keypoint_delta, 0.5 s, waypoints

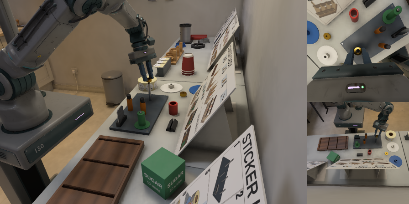R -45 349 861, 18 96 -21, -75 -1 -67, 25. Camera 1235, -3 48 88, 100 6 0

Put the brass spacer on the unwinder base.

R496545502488498480525498512
